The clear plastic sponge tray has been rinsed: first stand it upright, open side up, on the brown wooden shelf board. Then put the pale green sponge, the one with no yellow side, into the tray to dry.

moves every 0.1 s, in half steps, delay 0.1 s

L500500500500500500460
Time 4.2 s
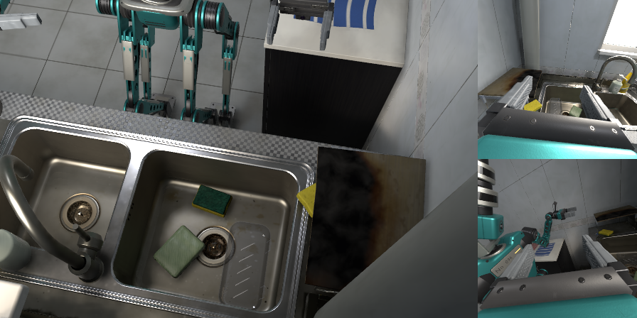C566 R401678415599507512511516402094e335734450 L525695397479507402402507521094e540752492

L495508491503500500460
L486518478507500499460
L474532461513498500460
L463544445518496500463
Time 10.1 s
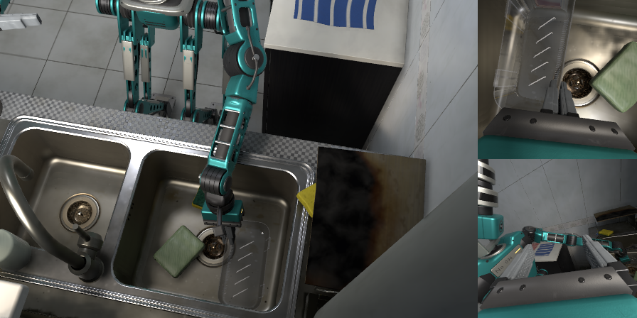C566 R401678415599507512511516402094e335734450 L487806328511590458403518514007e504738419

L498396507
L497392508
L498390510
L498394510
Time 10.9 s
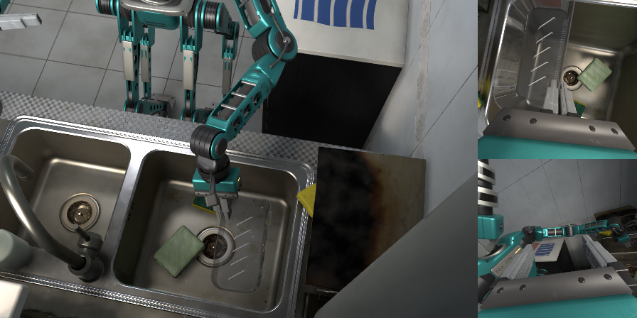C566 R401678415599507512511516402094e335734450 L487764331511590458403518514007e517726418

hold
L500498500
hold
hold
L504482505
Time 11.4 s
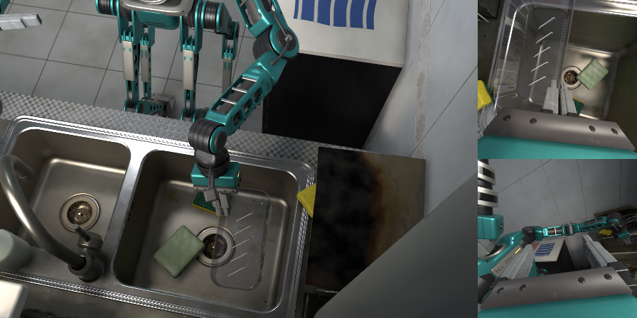C566 R401678415599507512511516402094e335734450 L487761332511590458403518514007e517725418

L511462509498502501500
L519440513e518486503
L526424515
L528412518499502498500
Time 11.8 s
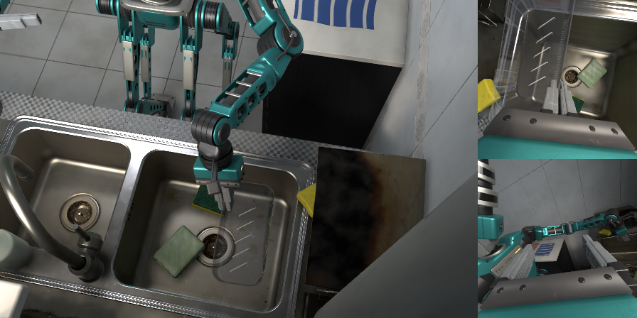C566 R401678415599507512511516402094e335734450 L490751334509590457403517515007e521722418

L531406521
L537406521502502499500
L544412520
L561428519
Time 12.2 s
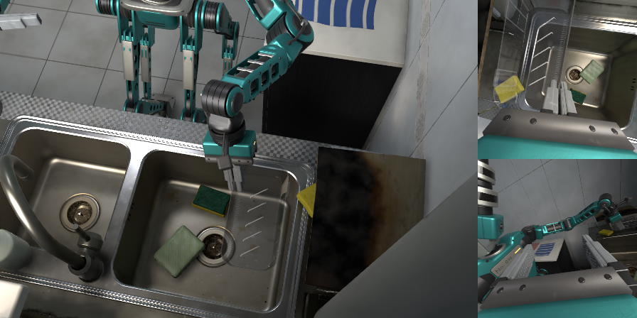C566 R401678415599507512511516402094e335734450 L496733338510590457403518516007e525716418

L579446519
L592470515
L598492513
L601506510
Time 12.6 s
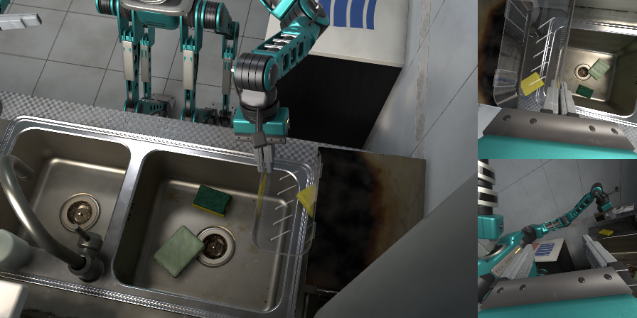C566 R401678415599507512511516402094e335734450 L515721342509590457403518516007e536710425

L600510509
L589516508
L573524505
L545528503
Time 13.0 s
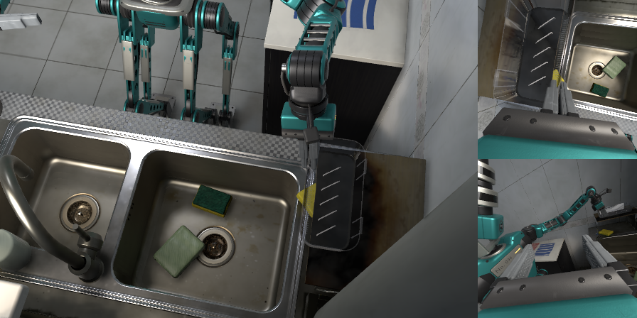C566 R401678415599507512511516402094e335734450 L536724344509590458403518517007e544709432

L518528503
L503516500
L500504500
hold
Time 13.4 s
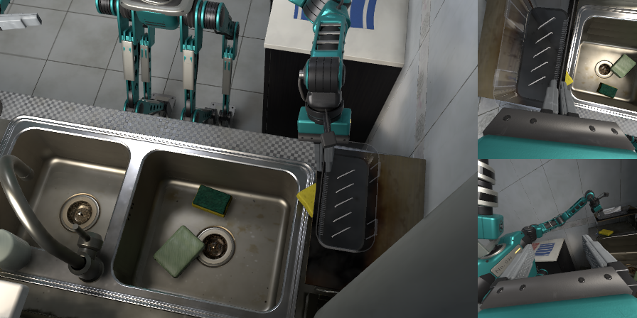C566 R401678415599507512511516402094e335734450 L540729345510590457403518516007e545710434

hold
L500500500500502500540
L500498500500502500540
L501496502498500501540
L500494503498500501540
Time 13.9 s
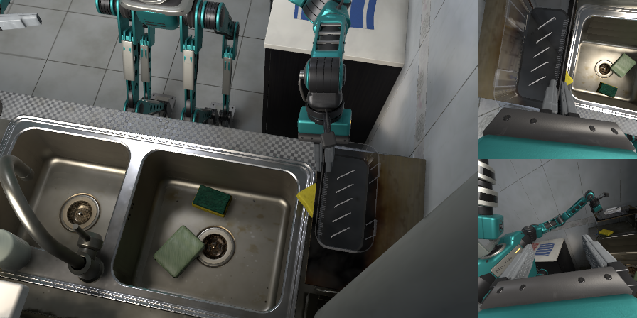C566 R401678415599507512511516402094e335734450 L540729345509590457403518517017e545710435

L497484508500500500540
L495468515500500500540
L483448523498502501540
L464438526493504504540e503496503
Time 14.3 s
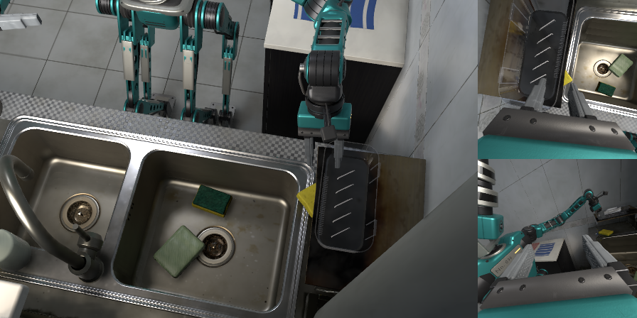C566 R401678415599507512511516402094e335734450 L539724347509590457403518517053e546708435

L433462508485510507536e500510503
L403496486479516513500
L390514476478518514500
L388518475476520512500
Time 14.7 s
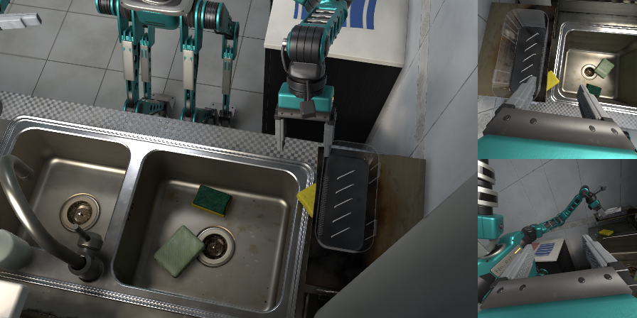C566 R401678415599507512511516402094e335734450 L522718347499584445404514524089e545712435

L391526475479520513500
L396536474482520513500
L403550473487518509500
L412560475492518507500
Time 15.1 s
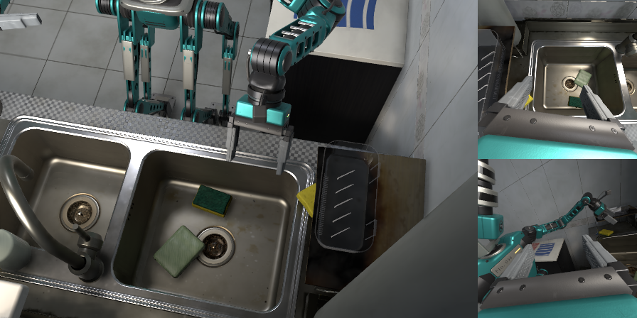C566 R401678415599507512511516402094e335734450 L499724342483574435407510536094e541720432

L421572476498518504500
L429582476503516500500
L438588477507516496500
L445592479510516496500
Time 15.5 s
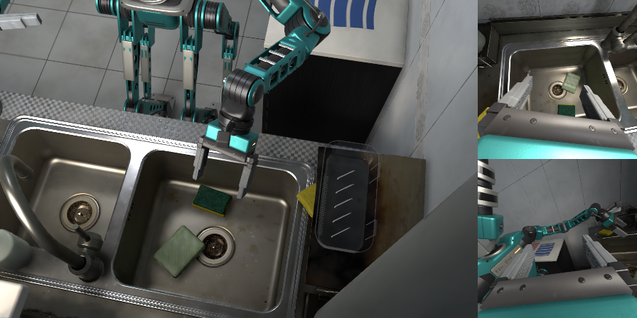C566 R401678415599507512511516402094e335734450 L482741336473574438412508548094e532727428

L449594478510514496500
L450594479512514495500
L450594479512514495500
L449594478512514495500
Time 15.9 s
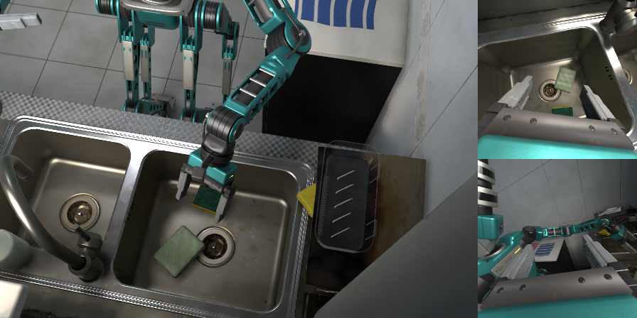C566 R401678415599507512511516402094e335734451 L470762331469580448419506558094e520732422

L453588480512514495500
L457578481509512495500
L467560486507510496500
L479540491
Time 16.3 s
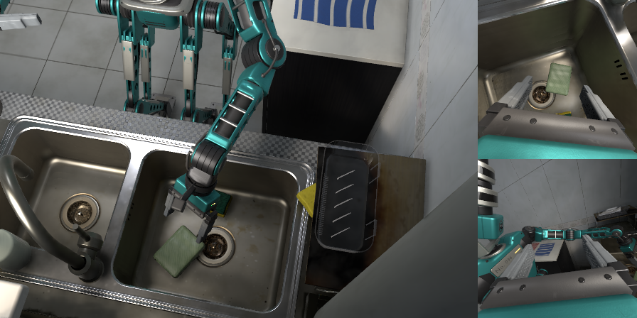C566 R401678415599507512511516402094e335734450 L460781327468585458425504566094e506734417

L492518497502502499500
L499504498
hold
L500500500
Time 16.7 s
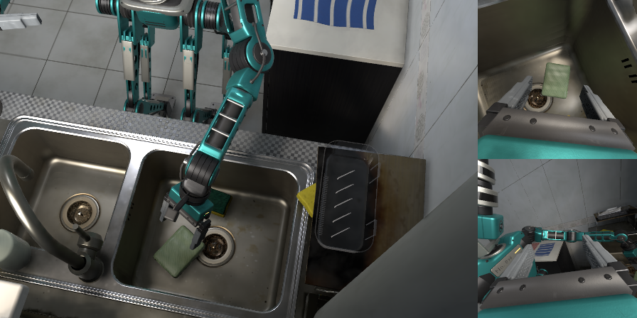C566 R401678415599507512511516402094e335734451 L458784326467586460426504568094e503733416

hold
L500500500e505492496
Le512480492
Le515474490
Le513476491
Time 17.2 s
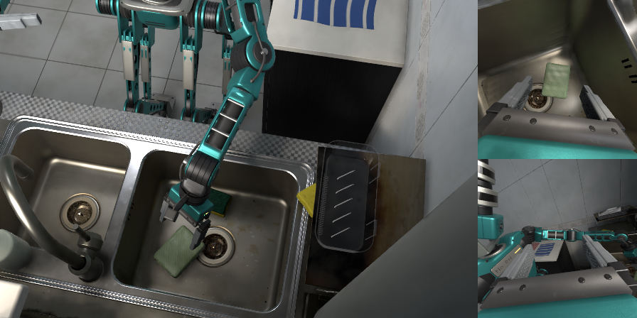C566 R401678415599507512511516402094e335734451 L458784326468586460426504568094e505730415

Le512474490
Le511472491
Le508470491
Le505472490
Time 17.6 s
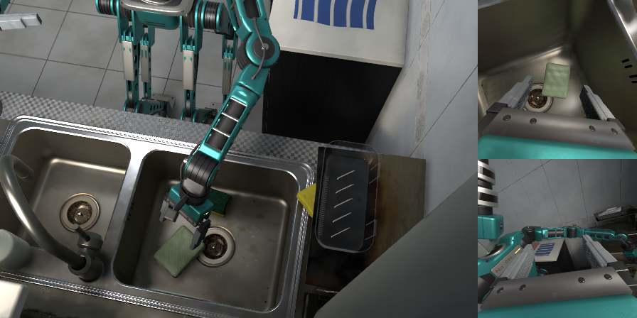C566 R401678415599507512511516402094e335734450 L458784326468586460426504568094e507724413

Le505470490
Le502472490
hold
hold
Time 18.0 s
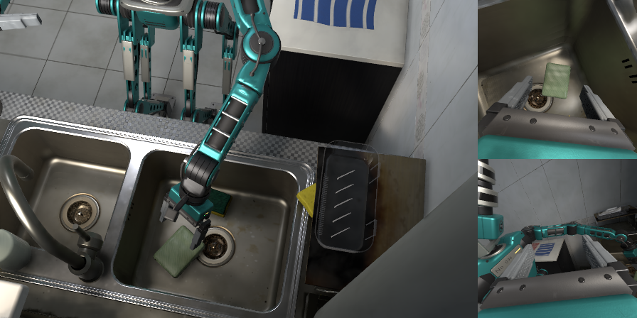C566 R401678415599507512511516402094e335734450 L458784326468586460426504568094e508719412

L500500500
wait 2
R500502500 L500504500
R500514500e500514500 L500514500e499510498
R500530500e500530500 L500528500e499526498
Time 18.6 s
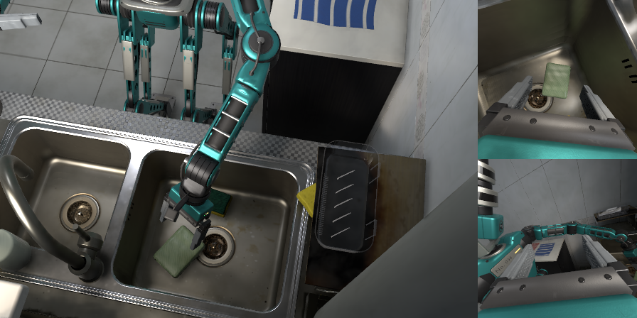C566 R401679415599507512511516402094e335735451 L458785326467586460426504568094e508720412

R500544500e500542503 L500544500e497540500
R500548500e500546506 L500550500e496544501
R500542500e500540503 L500542500e497540500
R499534498e499536498 L500534500e500534500
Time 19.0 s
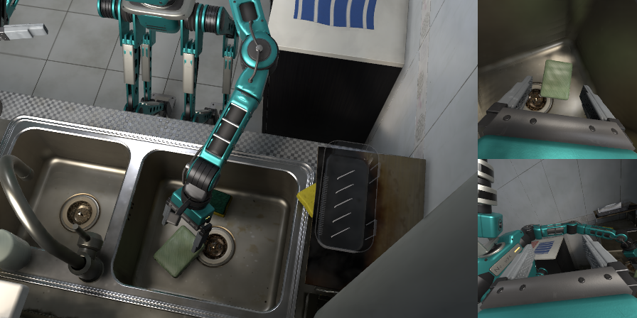C566 R401689415599507512511516402094e335745451 L458795326467586460426504568094e507729412

R500536500e500536497 L500534500e502536499
R500540500e499540498 L502538499e500540500
R500532500e500536494 L502532499e503536500
R500516500e500520494 L500516500e504522499
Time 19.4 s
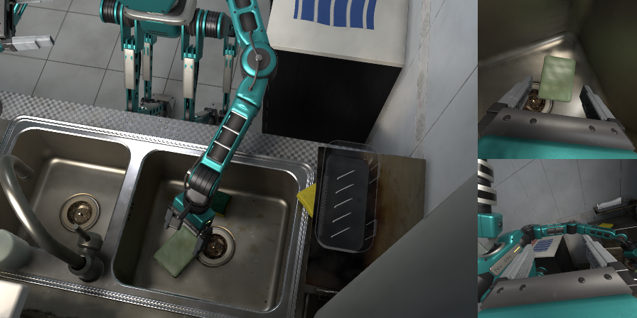C566 R401697415599507512511516402094e335753451 L458803326468586460426504568094e508737412

hold
hold
hold
hold
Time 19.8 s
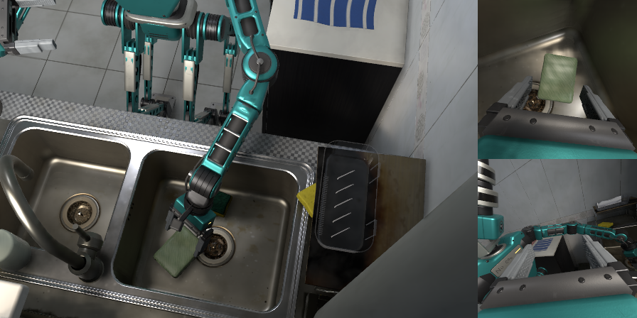C566 R401698415599507512511516402094e335754450 L459803326468586460426504568094e508738412

L497518500502500499500
L496536498503500497500
L496544495503500497500
L495542494503500497500
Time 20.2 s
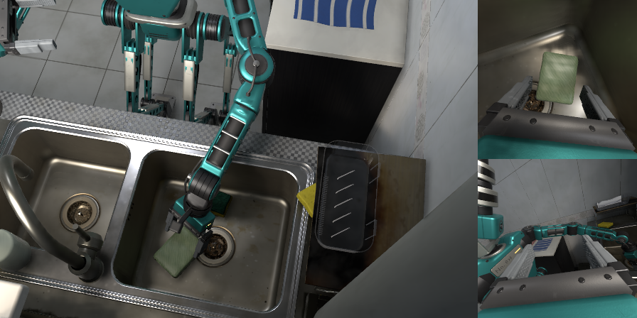C566 R401698415599507512511516402094e335754451 L458809326468587461427503568094e503741411

L495540497503500497500
L496536498503500497500
L499520498
hold
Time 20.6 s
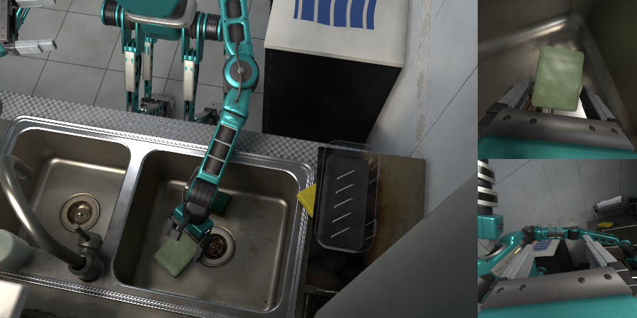C566 R401698415599507512511516402094e335754451 L457817325470588464427503568094e495744411

L500500500
hold
L500500500500500500463
hold
hold
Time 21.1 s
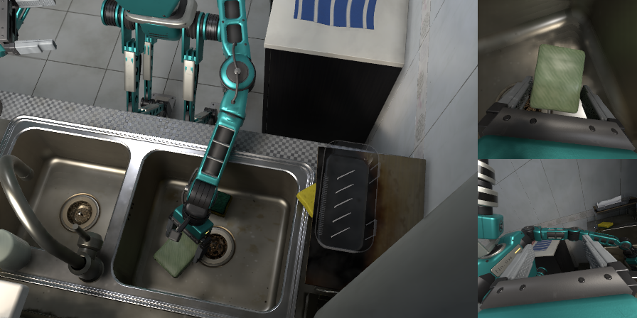C566 R401698415599507512511516402094e335754451 L457817325470588463427503568088e495744411

hold
hold
hold
L500502500
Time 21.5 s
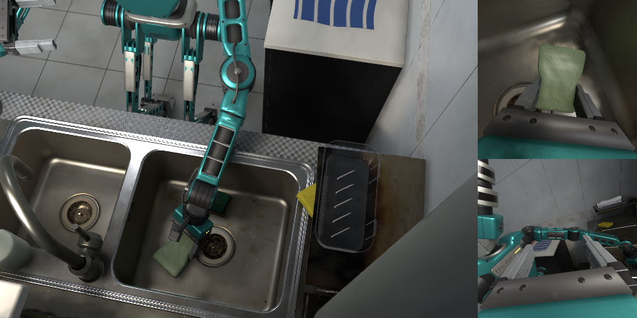C566 R401698415599507512511516402094e335754451 L457817325470588463427503568060e495744411

hold
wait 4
R500492500e500492500 L500494500e497492500
R500478500e500478500 L500480500e497478500
R500464500e500464500 L500464500e497464500
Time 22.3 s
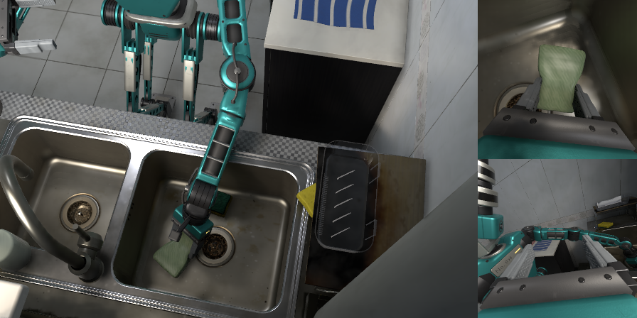C566 R401696415599507512511516402094e335751450 L457816325470588464427503568059e495742411

R500452500e499454498 L500450500e502454499
R500444500e499448496 L500444500e509448498
R500448500e499452496 L502446499e509450498
R500456500e500458497 L500454500e504456499
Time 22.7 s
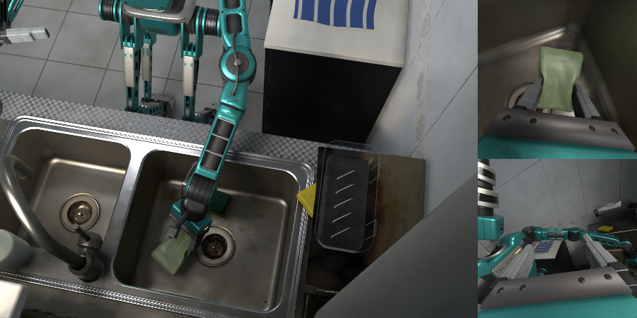C566 R401685415599507512511516402094e335740450 L457805325470588463427503568059e496731411

R500462500e500462500 L500460500e500460500
R500462500e498462501 L500460500e498462501
R500460500e498460501 L500460500e498460501
R500460500e500460500 L500460500e497460500
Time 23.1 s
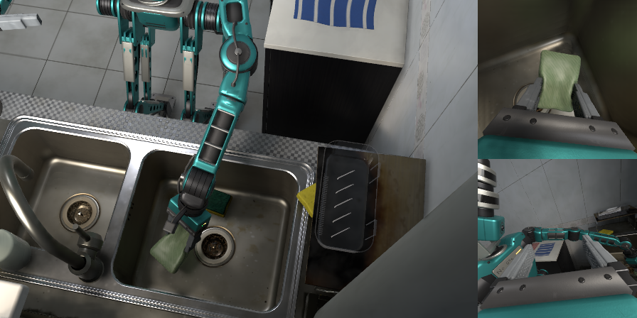C566 R401676415599507512511516402094e335731450 L457795325470588464427503568058e496722411

R500466500e501464504 L500466500e493462501
R500480500e500476506 L500480500e490474501
hold
R500500500
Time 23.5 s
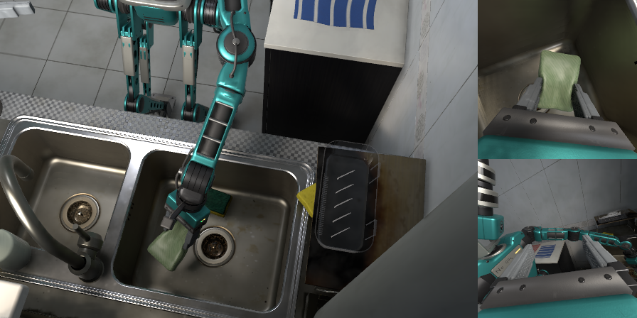C566 R401670415599507512511516402094e335726451 L457789325470588463427503568058e494717411

L500498500
hold
hold
hold
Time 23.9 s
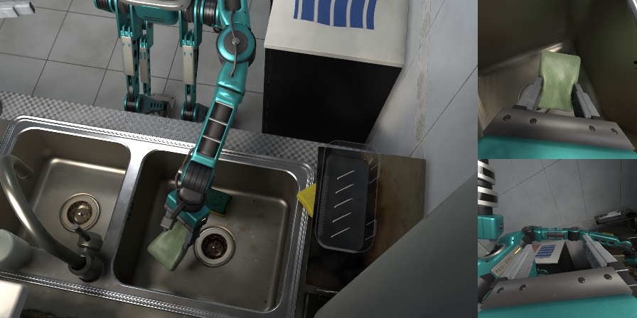C566 R401670415599507512511516402094e335726450 L457790325470588463427503568058e495717411

L508482501497498500500
L518462503494494500500
L532440507491492502500
L539424511490490504500
